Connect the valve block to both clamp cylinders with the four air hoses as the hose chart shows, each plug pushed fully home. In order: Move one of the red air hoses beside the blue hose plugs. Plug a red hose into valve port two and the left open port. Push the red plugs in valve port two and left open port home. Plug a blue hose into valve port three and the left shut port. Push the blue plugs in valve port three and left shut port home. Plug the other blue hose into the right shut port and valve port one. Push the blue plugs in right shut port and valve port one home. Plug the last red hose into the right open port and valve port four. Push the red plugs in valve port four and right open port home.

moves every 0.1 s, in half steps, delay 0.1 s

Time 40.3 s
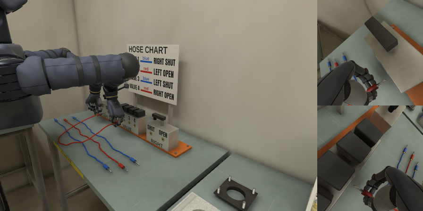C519 R442606475468590529565543437008t514534624i524557625m505557625r490543556l478542551e472525410 L410606507525594476566465434008t515466624i523442625m506442625r490457556l478458551e353524540

hold
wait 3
R507498507502502498500 L507500507500502502500
R513496511502504496500 L513498513
R513498513 L515498513500502502500
R511500511 L513498511
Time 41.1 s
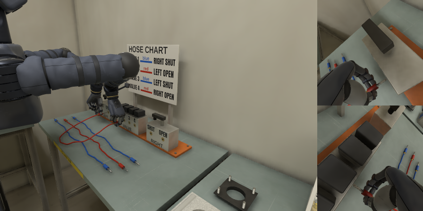C519 R444606476470590530565543437008t514534624i524557625m505557625r490543556l478542551e472524410 L411606509524594476566466433008t515466624i523442625m506442625r490457556l478458551e353524540

R511500511i498490496 L511500511
R511500511 L509500511
L505500506
hold
hold
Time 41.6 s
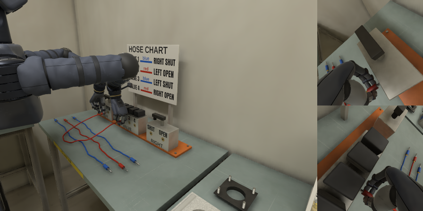C519 R447606479470591530565542437008t514534624i523557625m505557625r490543556l478542551e471525411 L414606512523594475566466433008t515466624i523442625m506442625r490457556l478458551e355524540

hold
R504500504 L506500505
R509500509 L509500509e506492499
R511500511 L511498509
R511500511 L511498511
